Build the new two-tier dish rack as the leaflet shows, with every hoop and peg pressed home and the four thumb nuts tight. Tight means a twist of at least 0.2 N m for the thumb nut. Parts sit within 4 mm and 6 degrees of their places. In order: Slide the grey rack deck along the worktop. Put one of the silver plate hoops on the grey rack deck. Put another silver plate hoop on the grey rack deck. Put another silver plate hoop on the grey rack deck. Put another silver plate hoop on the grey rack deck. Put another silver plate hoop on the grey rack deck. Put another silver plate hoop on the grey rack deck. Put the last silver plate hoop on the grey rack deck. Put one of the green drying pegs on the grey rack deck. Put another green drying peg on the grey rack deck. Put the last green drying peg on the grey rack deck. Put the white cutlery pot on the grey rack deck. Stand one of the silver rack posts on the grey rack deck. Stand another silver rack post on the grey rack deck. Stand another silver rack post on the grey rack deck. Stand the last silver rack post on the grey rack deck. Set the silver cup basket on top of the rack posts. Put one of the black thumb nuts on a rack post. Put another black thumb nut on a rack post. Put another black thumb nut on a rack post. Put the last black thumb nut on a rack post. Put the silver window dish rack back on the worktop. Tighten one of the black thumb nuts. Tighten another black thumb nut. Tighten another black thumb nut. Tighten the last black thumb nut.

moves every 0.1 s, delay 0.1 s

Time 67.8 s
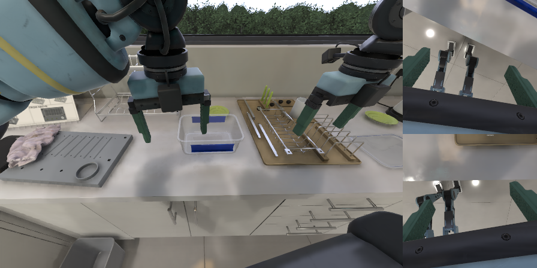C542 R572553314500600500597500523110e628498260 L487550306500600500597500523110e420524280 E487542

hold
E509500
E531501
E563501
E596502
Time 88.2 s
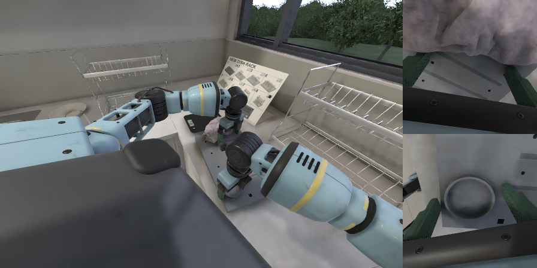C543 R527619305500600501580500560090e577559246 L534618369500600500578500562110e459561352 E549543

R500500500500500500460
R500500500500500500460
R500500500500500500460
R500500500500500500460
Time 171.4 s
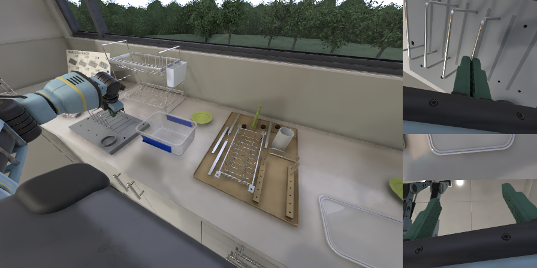C543 R614564244500600500597500474089e634539176 L383604399459588524576547456003e385549312 E526543

L499500501
hold
L500501500
hold
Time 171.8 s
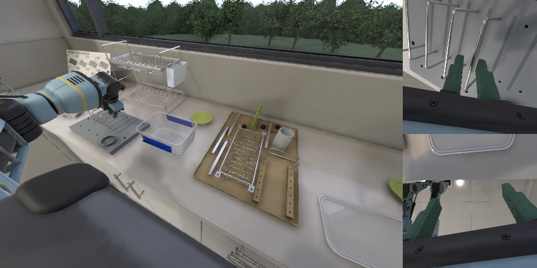C543 R614564244500600500597500474089e634539176 L383604399459588524577547456020e385549312 E526543

hold
hold
hold
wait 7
L504486498e498492498
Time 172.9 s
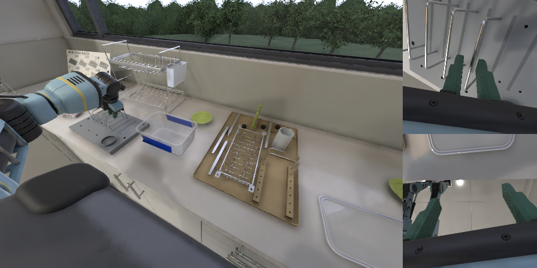C543 R614564244500600500597500474089e634539176 L383604399459588524576547456020e385549312 E526543

L511472495500501500500
L529475488498505500500
L546487481497510499500
L555496478497513498500
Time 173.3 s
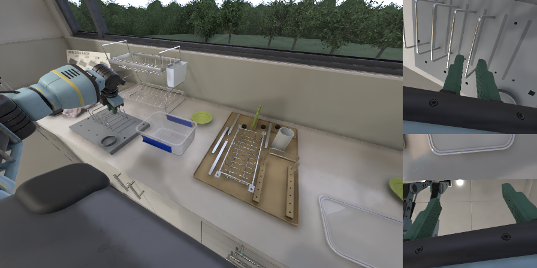C543 R614564244500600500597500474089e634539176 L389596396460588524575547453020e384546311 E526543

L558500477496513498500
L559501478496513498500
L561500479497514498500e510497509
L561500479498514499500e513496511
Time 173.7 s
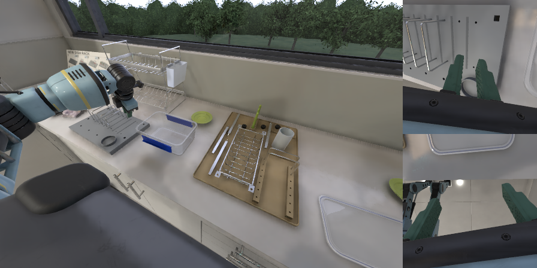C543 R614564244500600500597500474089e634539176 L414595387467590528565543437020e384546311 E526543

L561499479499514499500
L561500478499514499500
L560501478499513499500
L560500478500513500500e526499517
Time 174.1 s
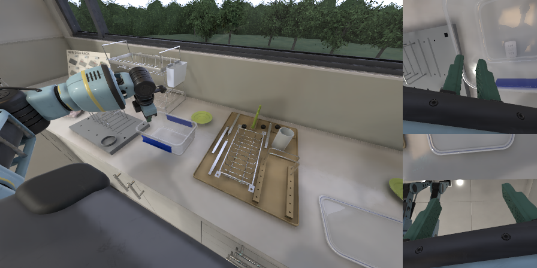C543 R614564244500600500597500474089e634539176 L441594377475591532550541424020e391546316 E526543

L561500478500514500500e528497517
L560499478500514499500
L558500477500514499500
L558501477500514499500
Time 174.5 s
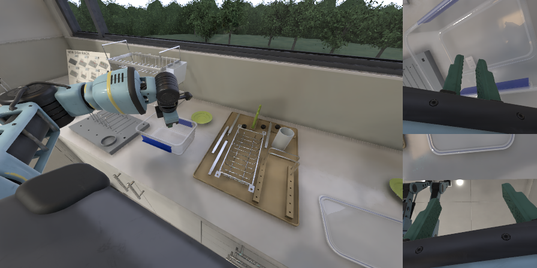C543 R614564244500600500597500474089e634539176 L468594367482591537534541415020e404545324 E526543

L559502479500514499500e541499514
L560502479500514500500e544498512
L560501478500514500500e547500510
L560501477500513499500e548500507
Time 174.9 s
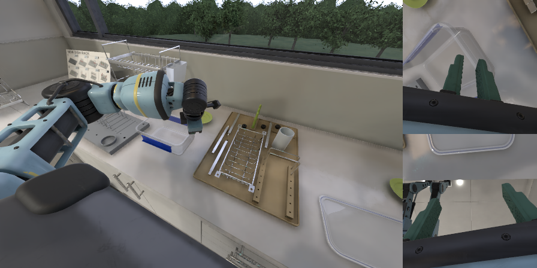C543 R614564244500600500597500474089e634539176 L494595357491591540515541410020e422545330 E526543

L560500476500513499500
L561498476501514499500
L561500476501514499500
L560500477500514499500e549499493
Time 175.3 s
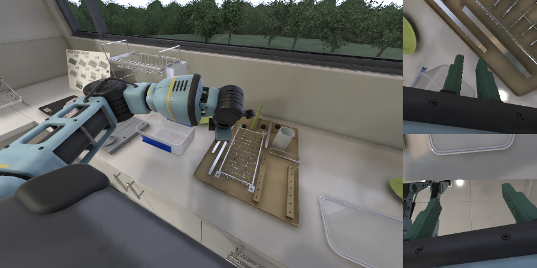C543 R614563244500600500597500474089e634539176 L521594346500591541496541409020e444545332 E526543

L559500476500514499500e548497490
L558500476501514499500e547498487
L557500477501514500500
L557499479500514499500
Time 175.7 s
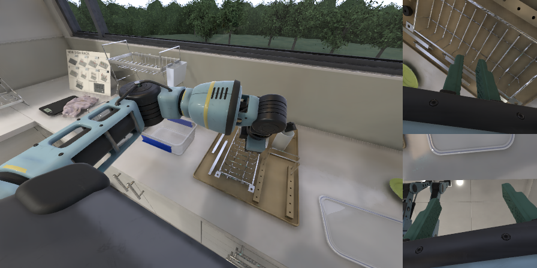C543 R614564244500600500597500474089e634539176 L548595336510591541477542412020e466545327 E526543

L555500479500513499500
L544500483501510499500
L531500489501508499500
L516500496
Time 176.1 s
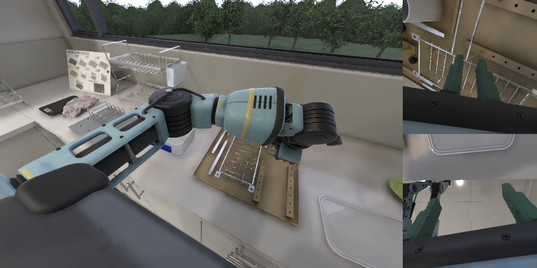C543 R614564244500600500597500474089e634539176 L571595326517591539461542418020e485546318 E526543

hold
hold
hold
L502512504499500500500
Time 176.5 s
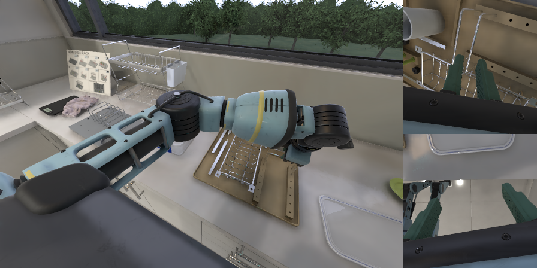C543 R614564244500600500597500474089e634539176 L575595325519590538459543420020e488546316 E526543

L505523507e503509497
L505524508
L504518507
L502511504
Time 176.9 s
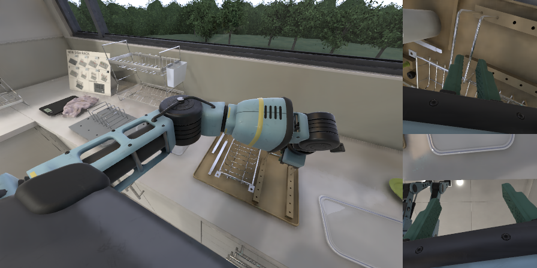C543 R614564244500600500597500474089e634539176 L577602328519591537459542419020e489550315 E526543

L501503501
hold
L500500500500500500480
hold
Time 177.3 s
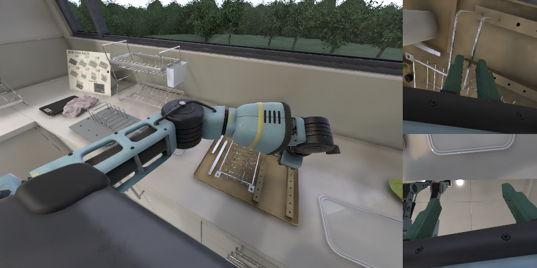C543 R614564244500600500597500474089e634539176 L577605329519591537458542419020e490551315 E526543

hold
hold
hold
hold
L500491500
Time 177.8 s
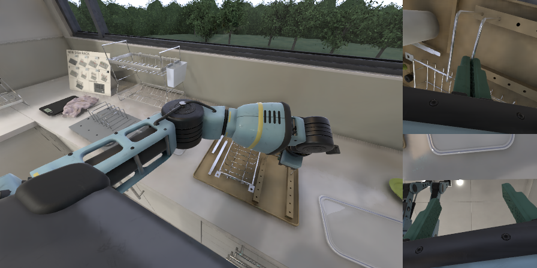C543 R614564244500600500597500474089e634539176 L577605329519591537458542419003e490551315 E526543

L501482500
L501476500
L500474499
L500474500
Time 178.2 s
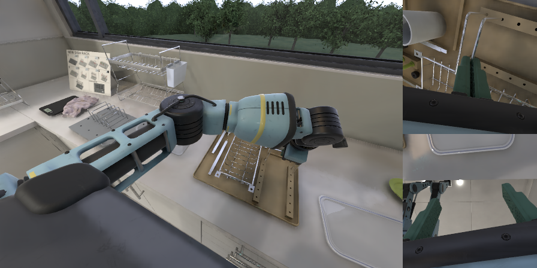C543 R614564244500600500597500474089e634539176 L577597329519591537459542419003e490548315 E526543

L499480501
L500489501
L500496500
hold
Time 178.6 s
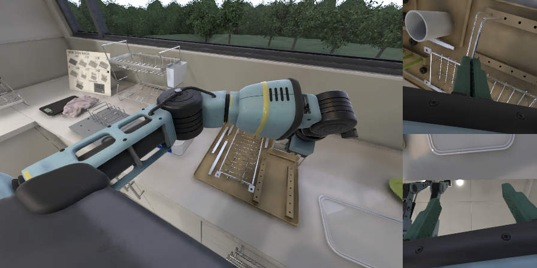C543 R614564244500600500597500474089e634539176 L577590329519591537458542419003e490544315 E526543

L500500500
L497500501
L484498506500497500500e486496510
L468496512499492500500e475495517
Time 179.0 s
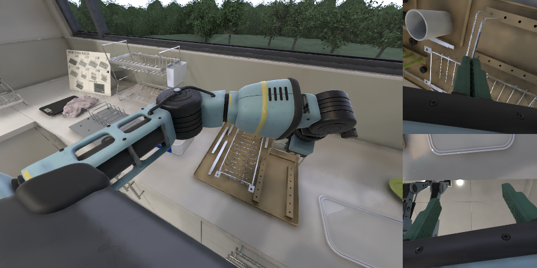C543 R614564244500600500597500474089e634539176 L576590329519591537459542419003e489544315 E526543

L452492518498489500500e462495523
L442490520497487501500e454495524
L438490522497485501500e451496521
L437490522498485501500e451496517
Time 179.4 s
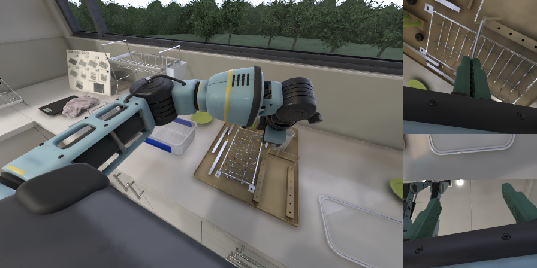C543 R614564244500600500597500474089e634539176 L554586337512592538474540412003e474541324 E526543

L437490521498485501500e449497514
L437491521497484501500e451496510
L437490521497484501500
L438490520498485501500
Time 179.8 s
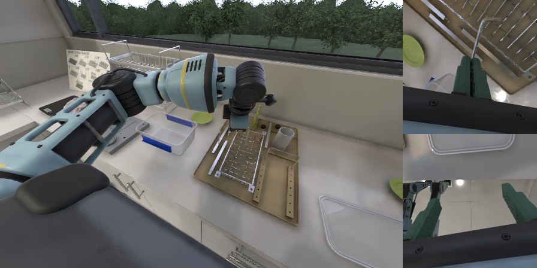C543 R614564244500600500597500474089e634539176 L526581347503593537495537407003e451540331 E526543

L437492520498485502500
L437492520498485501500
L438494521498485501500e451496493
L439495522499485501500
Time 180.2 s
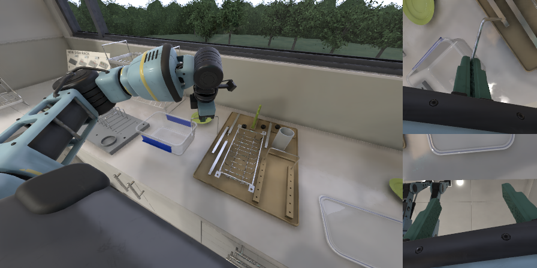C543 R614564244500600500597500474089e634539176 L498578356494594534516534407003e429540331 E526543

L443496521499486501500
L445499520500487502500
L443499522501486502500
L440498524501485502500
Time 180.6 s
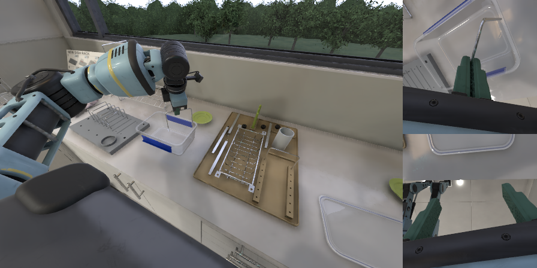C543 R614564244500600500597500474089e634539176 L473577365485594531535534413003e410540327 E526543

L438498524502485502500e468498484
L438498523502485502500
L438498523502485501500
L438499523502485502500
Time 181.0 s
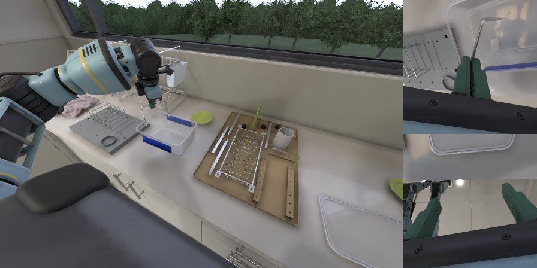C543 R614564244500600500597500474089e634539176 L445576376476593528553537424003e396540320 E526543

L441502521502486502500
L444507520503487502500
L444516519504488502500
L444525518503488502500
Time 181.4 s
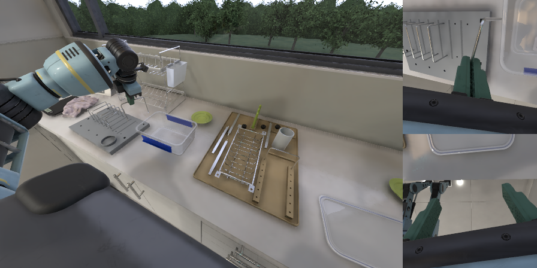C543 R614564244500600500597500474089e634539176 L419578385468591526567541438003e388542314 E526543

L446531518503488502500e491505493
L451533517504488502500
L463530513503491502500
L477525508502495501500
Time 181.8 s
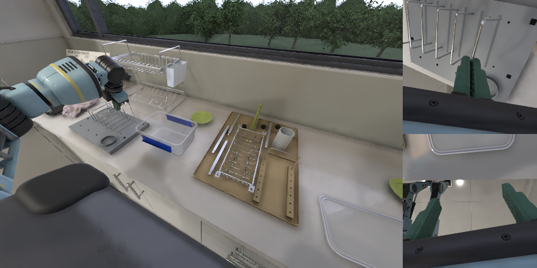C543 R614564244500600500597500474089e634539176 L396591393461589523576545453003e384544311 E526543

L490514504501498501500
hold
L501500500
hold
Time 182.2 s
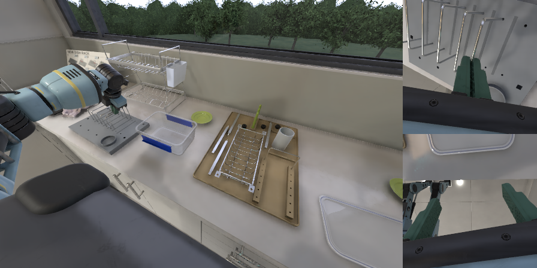C543 R614564244500600500597500474089e634539176 L392596394460589523577546456003e384546311 E526543

L501501500
L501505501
L501509501500500499500
L501511500
L500510500
